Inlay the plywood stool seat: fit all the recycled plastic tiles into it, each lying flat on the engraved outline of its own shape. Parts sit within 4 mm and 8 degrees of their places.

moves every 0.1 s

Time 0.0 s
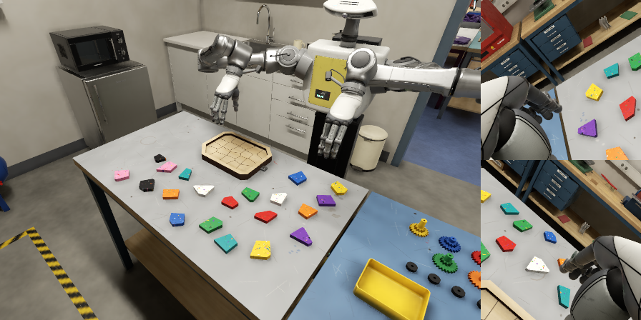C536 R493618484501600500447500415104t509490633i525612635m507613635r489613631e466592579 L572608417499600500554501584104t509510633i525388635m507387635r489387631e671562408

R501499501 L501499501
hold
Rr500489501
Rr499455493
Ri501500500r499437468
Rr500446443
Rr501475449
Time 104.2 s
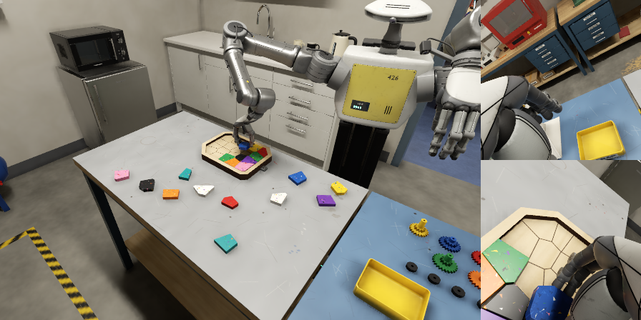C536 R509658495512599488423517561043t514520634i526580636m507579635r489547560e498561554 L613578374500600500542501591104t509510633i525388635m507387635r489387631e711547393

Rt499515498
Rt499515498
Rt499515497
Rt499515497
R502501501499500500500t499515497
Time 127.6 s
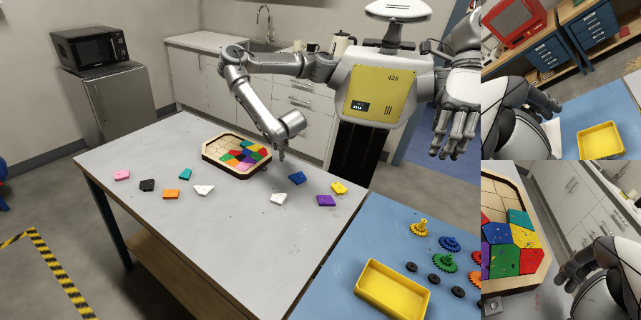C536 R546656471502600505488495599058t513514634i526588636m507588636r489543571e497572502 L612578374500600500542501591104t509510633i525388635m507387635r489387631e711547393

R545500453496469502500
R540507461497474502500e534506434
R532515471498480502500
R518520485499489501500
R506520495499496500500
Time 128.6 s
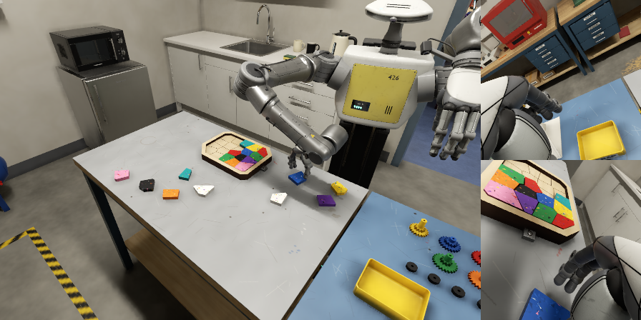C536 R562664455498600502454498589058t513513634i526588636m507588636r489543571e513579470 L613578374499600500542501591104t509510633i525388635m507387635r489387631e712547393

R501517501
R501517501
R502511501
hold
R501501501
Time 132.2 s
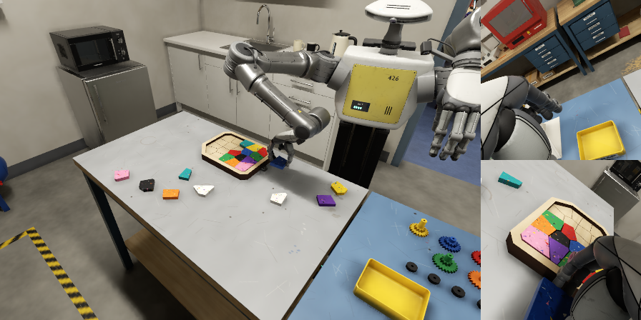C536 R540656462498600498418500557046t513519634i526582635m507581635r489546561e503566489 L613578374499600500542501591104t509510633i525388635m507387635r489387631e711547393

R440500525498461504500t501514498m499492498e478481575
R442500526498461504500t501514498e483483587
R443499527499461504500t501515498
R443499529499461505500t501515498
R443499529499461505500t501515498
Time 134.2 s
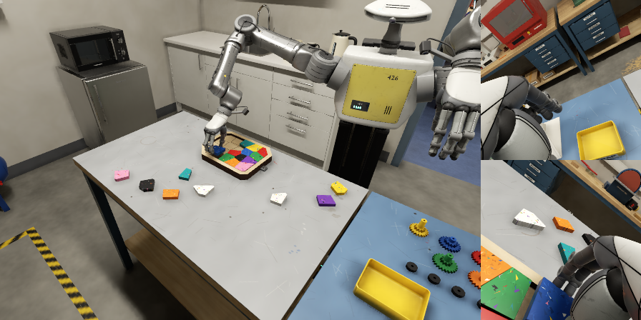C536 R477661492494600492437490423046t513519634i526582635m507581635r489547560e511559580 L612578374500600500542501591104t509510633i525388635m507387635r489387631e711547393

R501504501t501514498
R502506501t501514498
R502506500t501515498
R502504500t501515498
R502501499t501515498
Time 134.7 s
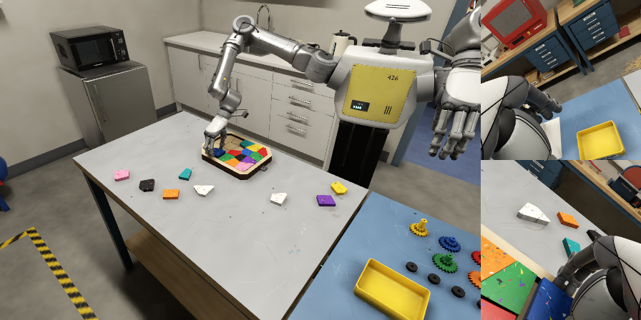C536 R477665492495600495437493423046t513519634i526582635m507581635r489547560e509559578 L612578374500600500542501591104t509510633i525388635m507387635r489387631e711547393

R502499497t501515497
R501499496t501515497
R501499497t501515497
Rt501515498
Rt501515498
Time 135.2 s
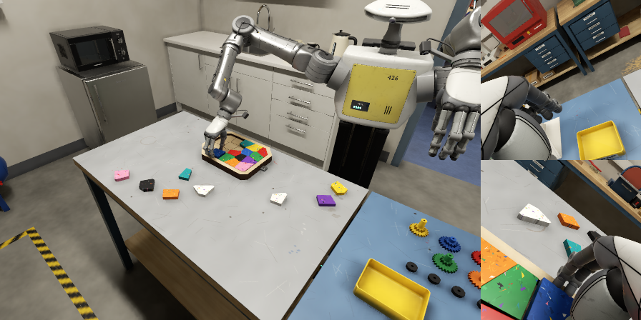C536 R477665490495600495437493423046t513519634i526581635m506581635r489547560e509559577 L612578374500600500542501591104t509510633i525388635m507387635r489387631e711547393

Rt501515498
Rt501515498
Rt501515497
R502499499t501515497
Rt501515497
R501499500t501515498
Rt501515498
Rt501515498
Rt500508499i499497500m500496499
Rt500501500i500501500m499500500
Rt500499500m500501500
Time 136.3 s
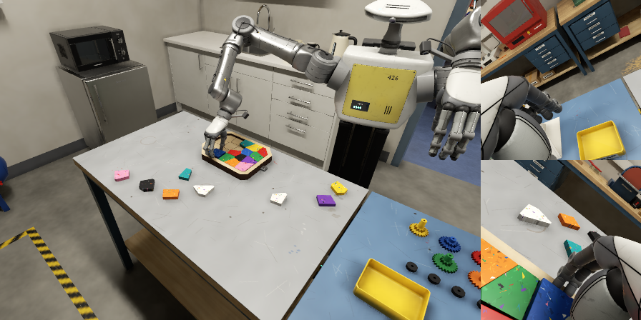C536 R477665490495600495437493423048t513517634i526582635m506581635r489547560e509559577 L612578374500600500542501591104t509510633i525388635m507387635r489387631e711547393

Ri500501500m500501500
Ri500501500m500501500
Rt500499500i500502500m500502500
Rt500498500i500503500m500503500
Rm500503500
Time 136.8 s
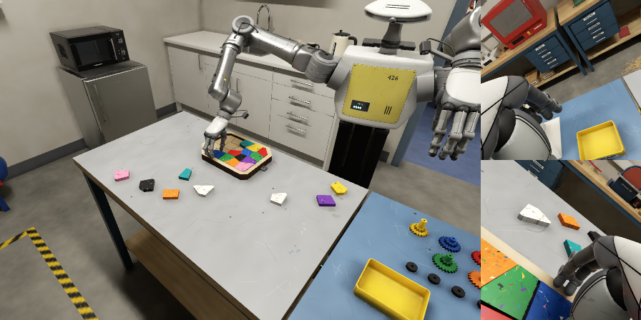C536 R477665490495600495437493423053t513515634i526584635m506584635r489547560e509559577 L612578374500600500542501591104t509510633i525388635m507387635r489387631e711547393

Rt500499500
hold
Rm500499500
Rm500499500
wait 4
R503499500
hold
hold
hold
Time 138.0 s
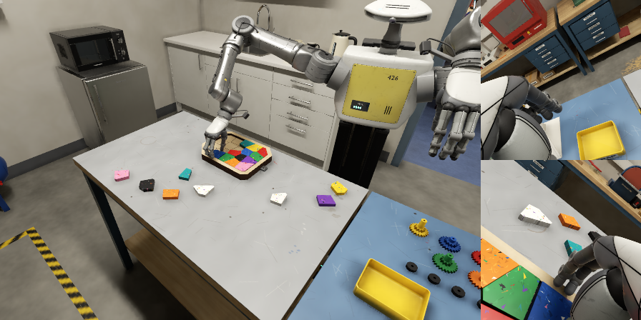C536 R478665490495600495437493423054t513515634i526585635m506584635r489547560e509559577 L612578374500600500542501591104t509510633i525388635m507387635r489387631e711547393

R501489499500503499500
R501481496500507499500
R500484488500517499500t500501500m500502500r500498504
R497491478500528498500r500499506
R495495469499537498500r500499506
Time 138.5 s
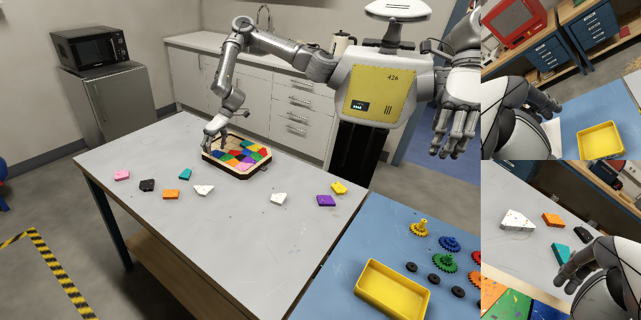C536 R477659485497600495420495440054t513515634i526585635m506586635r489545564e507559573 L613578374500600499542501591104t509510633i525388635m507387635r489387631e711547393

R494498466500542499500t500499500i500502500m500502500r500499506
R496499466500545499500t500497500i500504500m501503500r500498505e475501424
R497498466500545499500
R496496466501544499500
R496498467501544499500r500500501
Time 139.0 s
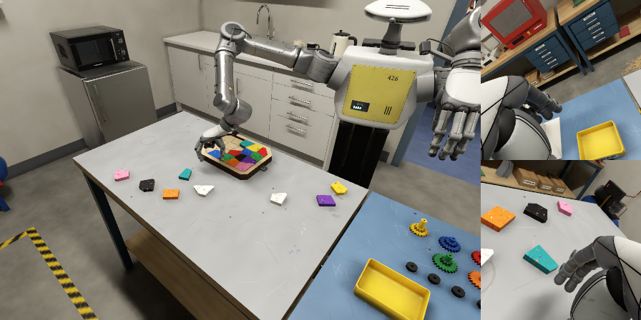C536 R474659468498600496401498514060t512513634i526589635m507589635r489543571e496561538 L612578374500600500542501591104t509510633i525388635m507387635r489387631e711547393

R496499466501544499500
R496499466501544499500
R496499466501544499500
R496499467501544499500
R496499468501543499500
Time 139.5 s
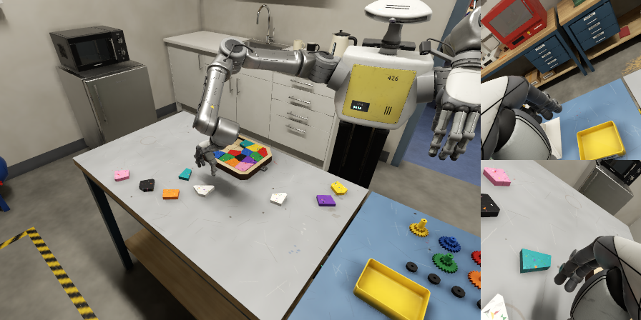C536 R471659450499600500442500582060t512513634i526589635m507589635r489543571e497570505 L612578374500600499542501591104t509510633i525388635m507387635r489387631e711547393

R496500469501541500500
R496504472501537500500
R497508476501531501500
R498512485500520501500
R499513493499510501500
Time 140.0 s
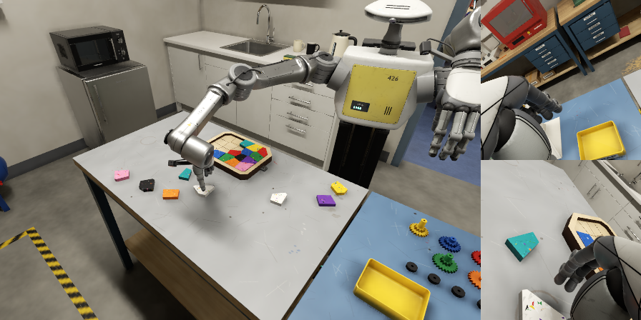C536 R470662436500600503500497600060t512513634i526589635m507589635r489543571e505585481 L612578373500600500542501591104t509510633i525388635m507387635r489387631e711547393

R500508499499504501500
R501502501
hold
hold
R500507501
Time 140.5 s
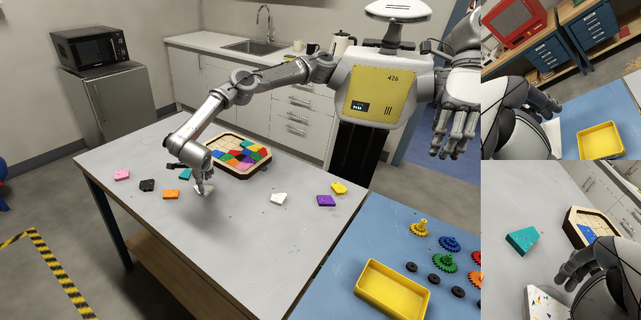C536 R469665436500600502503498600060t512513634i526589635m507589635r489543571e506588480 L612578374500600500542501591104t509510633i525388635m507387635r489387631e711547393

R500515501
R500516501
R501510501
R502504501
hold
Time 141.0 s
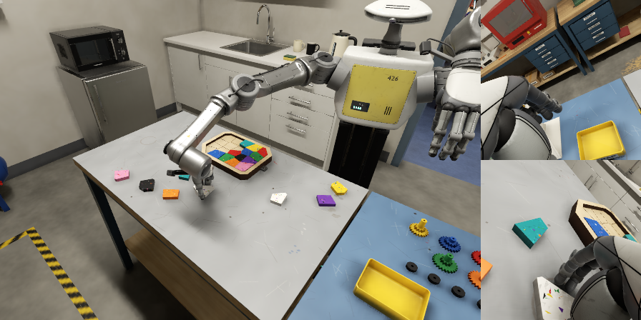C536 R469671435500600502503498600060t512513634i526589635m507589635r489543571e507592478 L612578374500600500542501591104t509510633i525388635m507387635r489387631e711547393

hold
hold
Rt500502500i500498500m500499500
Rt501505500i500495500m500495500
Rt501505500
Rt501505500i500495500m500495500
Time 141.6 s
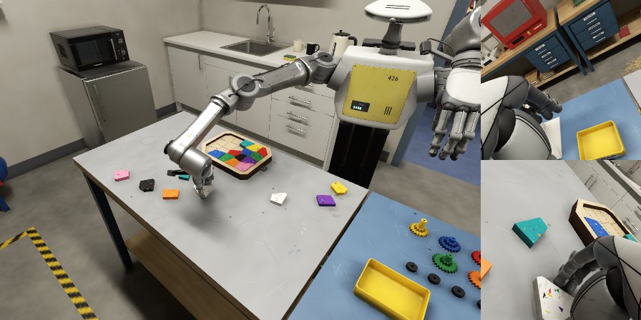C536 R469671435500600502503498600051t513517634i526585635m507584635r489543571e507592478 L612578374500600500542501591104t509510633i525388635m507387635r489387631e711547393

Rt501504500i500495500m500495500
Rt501504500m500495500
Rt500499500i500501500m499500500
Rt500506500i500499500m499499500r500500499
R501497501t501512499i499496500m500496499r500500497
R502491501t501515497i499493499m500494498
R502483503500499500500t501513498m500493498r500500497
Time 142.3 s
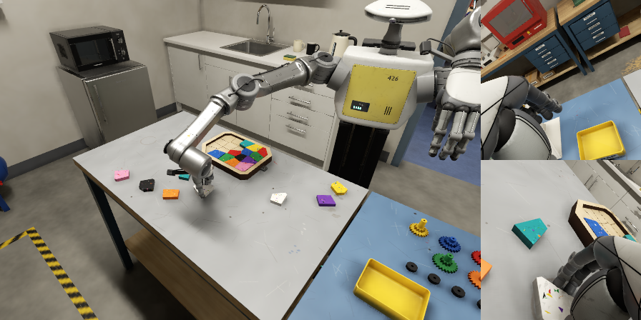C536 R469670435500600502503498600046t514520634i525582635m507583635r489543569e507591478 L612578374500600500542501591104t509510633i525388635m507387635r489387631e711547393

R502472511500493500500t501514498i499491499m500491498r500500497
R503467522500486500500t501514498r500500497e484464530
R503473538500475500500t501515498r500500497e480457546
R503483551500465500500t501515498r500501497
R504491560500459499500t501515498i500493499r500501497
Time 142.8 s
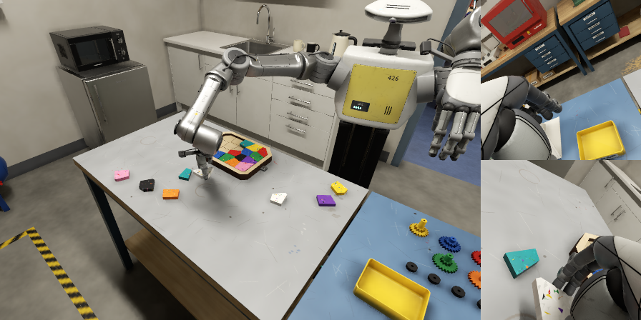C536 R469658450498600501469498595045t513519634i525581636m507581635r489544564e498572500 L613578374500600500542500591104t509510633i525388635m507387635r489387631e712547393

R505494563500457499500t501515498r500501497
R505497564501456499500t500516497
R506498564501456500500t500516497r500501498
R507499562501456500500t500516497
R507501560501457500500t500515497r500502499
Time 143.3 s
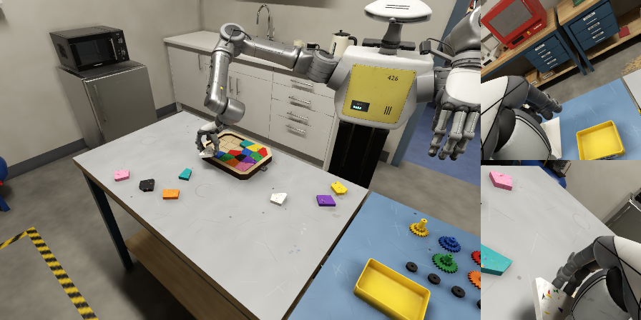C536 R471657483498600500409498542045t513519634i526581636m507581635r489545561e497561545 L612578374500600500542500591104t509510633i525388635m507387635r489387631e711547393

R506503553500462500500t500515497
R504504545500469500500t500515497
R503506530500479500500t500515498
R502508516500489500500t500515498
R501507506t500515498
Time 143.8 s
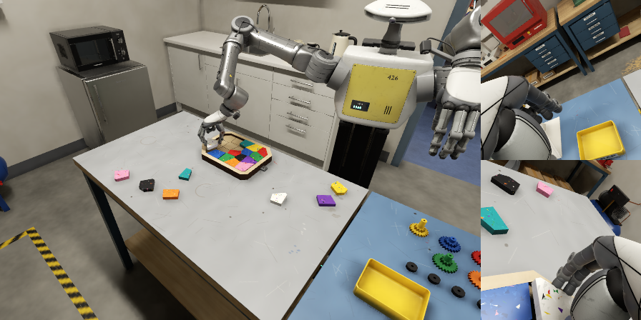C536 R473660503498600499400498494045t513519634i526580636m507581635r489547560e507559574 L613578374500600500542501591104t509510633i525388635m507387635r489387631e711547393

Rt500516498
Rt500516497
Rt500516497
R501498501t500515497
R501500501500501502500t500515497
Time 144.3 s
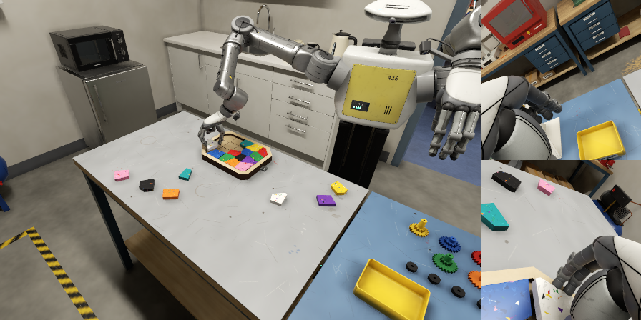C536 R472661503498600499400498494045t513519634i526581636m507581635r489547560e507559574 L612578374500600500542501591104t509510633i525388635m507387635r489387631e711547393

R501503500499502504500t500515497
R502506500t500515498
R502508501500501502500t500515498
R502506502t500515498
R502503501t500516498
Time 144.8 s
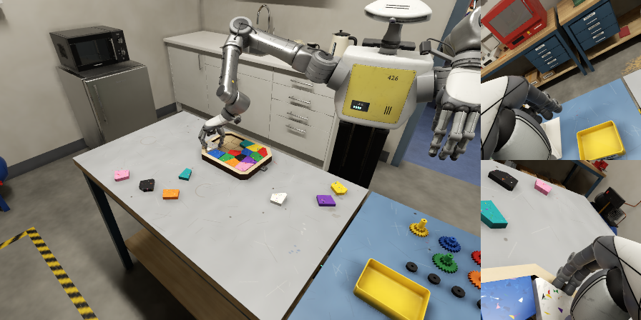C536 R472665503494600499400494496045t513519634i526580636m507581635r489547560e506560571 L612578374500600500542501591104t509510633i525388635m507387635r489387631e711547393

R499500498t500516497
R496499496t500516497
R496499496t500516497
Rt500515497
Rt500515497m499493499
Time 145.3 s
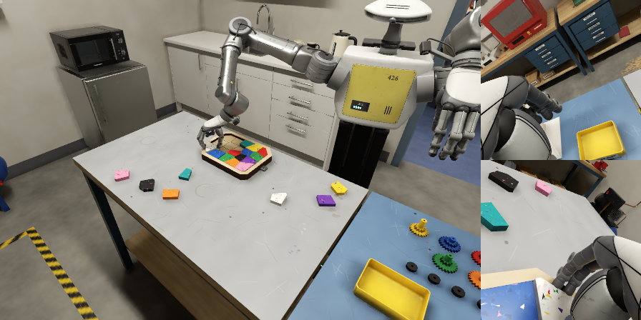C536 R471665502494600499400494496045t513519634i526580635m507581635r489547560e505560570 L612578374500600500542501591104t509510633i525388635m507387635r489387631e711547393

Rt500516497
Rt500513498i499494499m500494499
Rt500505499i500498499m500497499
Rt500499500i501500500m501500500
Ri500501500m500501500
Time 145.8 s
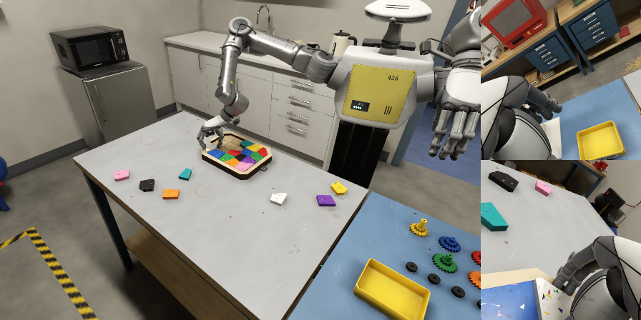C536 R471665502494600499400494496047t513518634i526581635m507581635r489547560e505560570 L612578374500600500542501591104t509510633i525388635m507387635r489387631e711547393

hold
Rt500501500i499501500m500502500
Rt500499500i500503500m500503500
Rt500498500m500504500
hold
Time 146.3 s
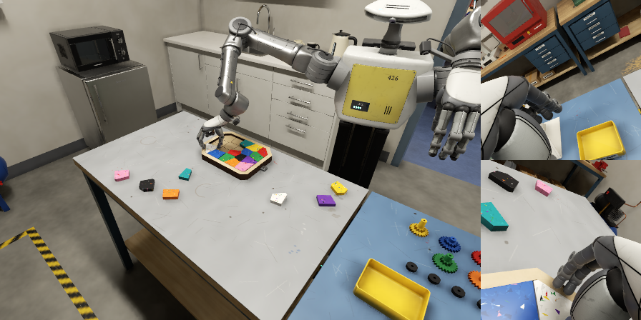C536 R471665502494600499400494496051t513517634i526583635m507584635r489547560e505560570 L612578374500600500542501591104t509510633i525388635m507387635r489387631e711547393

Rt500499500
hold
Rm500501500
hold
R501498500
R502491498m500499500
R503482495i500501500r500499503
R510480481500503500500t500501500r500499505
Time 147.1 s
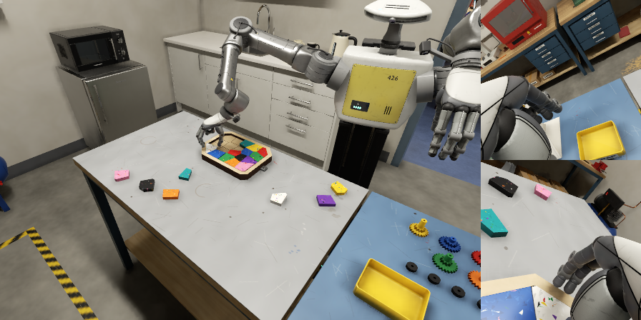C536 R471662501494600499400494496054t513515634i526585635m507586635r489547561e506560571 L612578374500600500542500591104t509510633i525388635m507387635r489387631e711547393

R517483464499505499500r500499506
R522489449500507499500r500499506e479499446
R524492442500508499500t500501500i500499500r500498506e479499430
R525492438500508500500t501504500i500495500m499496500e482501425
R526494439500509499500t500503500i499498500m499499500e488503424
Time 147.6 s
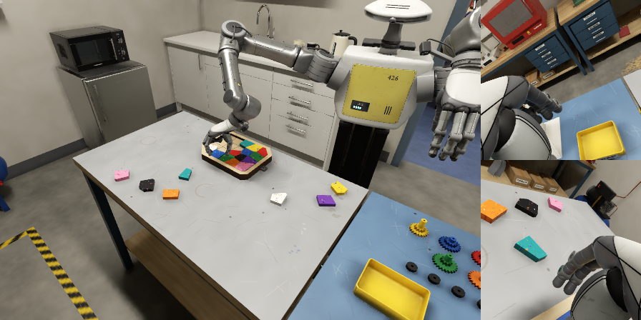C536 R483656472495600499401495510049t513518634i526582635m507584635r489544571e497559545 L612578373500600500542500591104t509510633i525388635m507387635r489387631e711547393

R527495440500509499500t500501500e494503424
R527495439500508499500t500502500i500499500m500498500e501504423
R526495439500508499500t500504500i500497500m500498500
R524495439500508499500t500501500i500499500m501500500
R523495439500508499500m501500500
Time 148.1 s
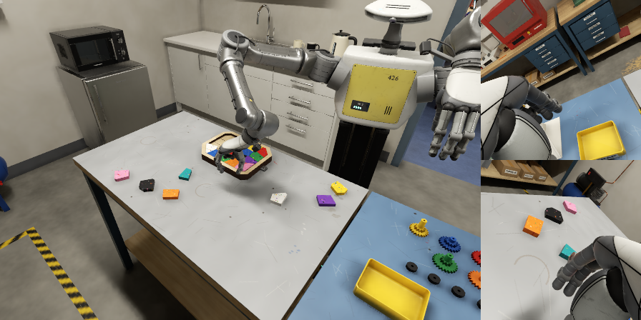C536 R496654439497600500404497526045t514521634i525581635m507583635r489544571e498562507 L612578374500600499542501591104t509510633i525388635m507387635r489387631e711547393

R524495439500508499500t500499500i501500500m500499500
R522495445499508500500t500501500i500499500
R519496452499507500500t500501500
R514497465499504500500
R509500478499502500500
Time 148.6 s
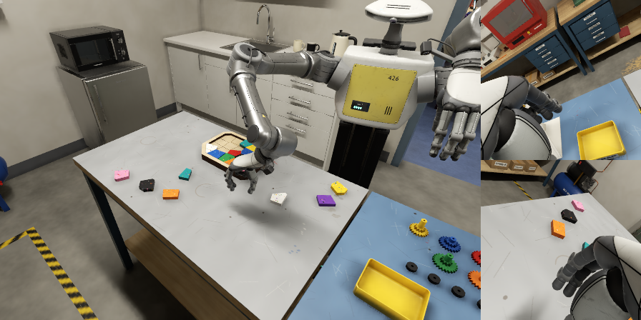C536 R505652414498600501407498538044t514521634i525580635m507581635r489544571e508567480 L613578373500600500542501591104t509510633i525388635m507387635r489387631e711547393

R504500490499501500500
hold
R500499501
hold
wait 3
R500499501
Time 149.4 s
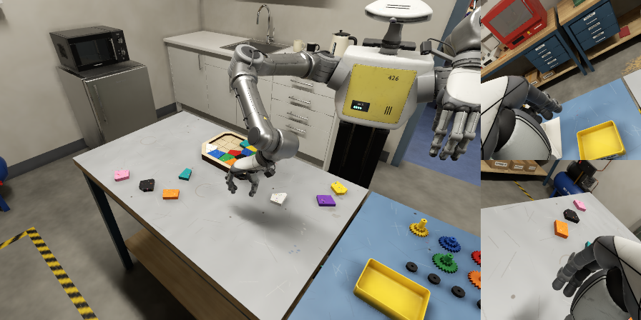C536 R506652412498600500408498538044t514521634i525580635m507581635r489544571e509568478 L613578374500600500542501591104t509510633i525388635m507387635r489387631e712547393

hold
hold
hold
B499496500
B496487500
B493475500
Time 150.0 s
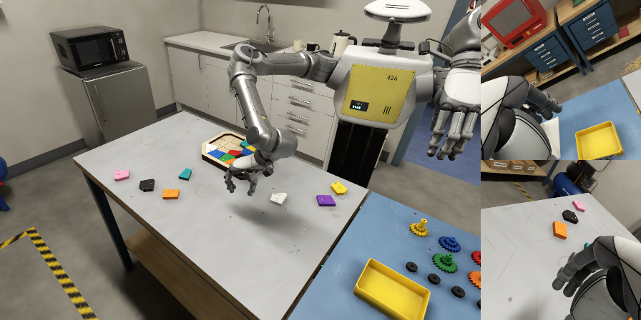C536 R504652414498600501408498538044t514521634i525580635m507581635r489544571e507568479 L611579375499600500542500591104t509510633i525388635m507387635r489387631e710547395

B490463500
R496500505 B488453500
B486446500
B484440500
B483437500
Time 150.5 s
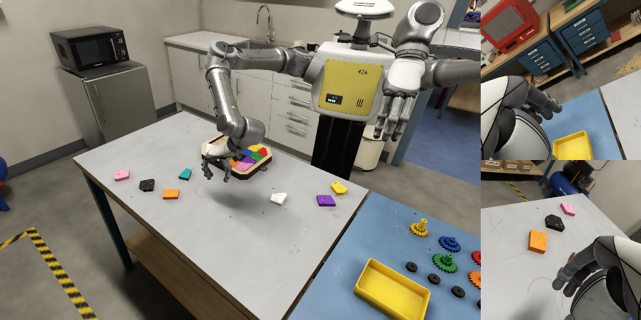C536 R481653433498600500408498538044t514521634i525580635m507581635r489544571e487567496 L588578394499600500542500591104t509510633i525388635m507387635r489387631e690547411

B483435500
B483436500
B484438500
B485444500
B487451500
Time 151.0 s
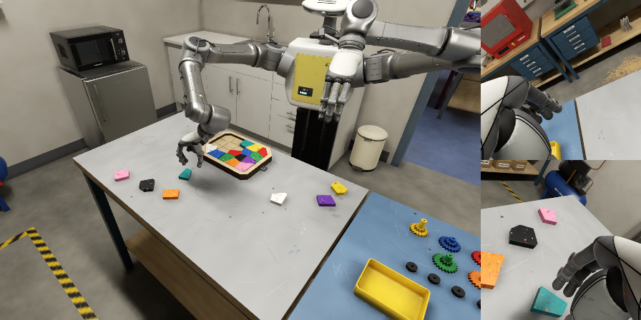C536 R455653454498600500408499538044t514521634i525580635m507581635r489544571e462568518 L562578415500600499542501591104t509510633i525388635m507387635r489387631e664547433

B489461500
B492471500
B495482500
hold
hold
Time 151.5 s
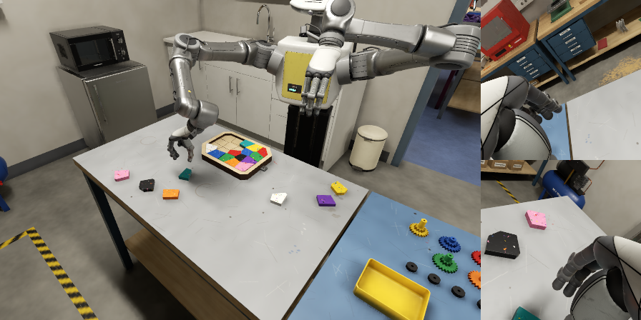C536 R447653461498600500408498538044t514521634i525580635m507581635r489544571e451568526 L554578422500600499542501591104t509510633i525388635m507387635r489387631e654547442

hold
hold
hold
hold
hold
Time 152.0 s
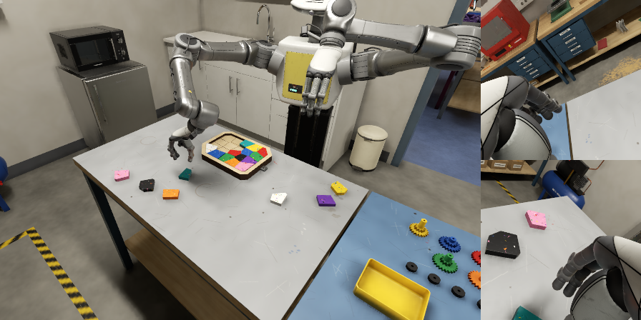C536 R447652461498600500408498538044t514521634i525580635m507581635r489544571e451567527 L555578422500600500542501591104t509510633i525388635m507387635r489387631e654547442

hold
R502505500
R502512499
R502521500
R501528501
